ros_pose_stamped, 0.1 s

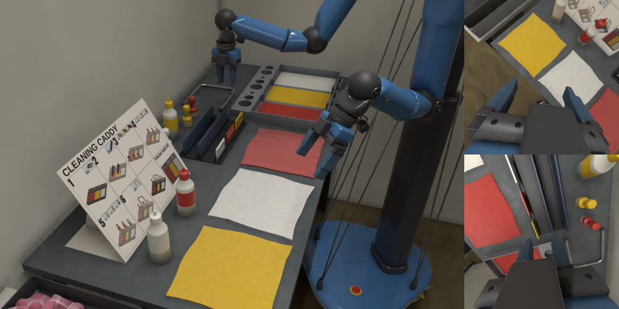R 549 -253 1035, -1 0 -100, 83 -56 -1, 38. L 417 360 1083, 50 7 -86, 14 -99 0, 94. Base. Camera 736 1217 1708, -12 -82 -56, -99 14 0
right_pose: {position: {x: 0.5486, y: -0.2534, z: 1.0349}, orientation: {x: -0.882, y: -0.471, z: 0.005, w: 0.001}}
right_gripper: {position: 0.0377}
left_pose: {position: {x: 0.4166, y: 0.3598, z: 1.0833}, orientation: {x: -0.963, y: -0.070, z: -0.260, w: 0.019}}
left_gripper: {position: 0.0940}
base: {forward: 0.0000, left: 0.0000, turn_left: 0.000}

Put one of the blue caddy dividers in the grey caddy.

right_pose: {position: {x: 0.5766, y: -0.2230, z: 1.0373}, orientation: {x: -0.865, y: -0.501, z: 0.000, w: 0.001}}
left_pose: {position: {x: 0.4167, y: 0.3597, z: 1.0831}, orientation: {x: -0.963, y: -0.070, z: -0.260, w: 0.019}}
base: {forward: 0.0000, left: -0.0002, turn_left: 0.000}
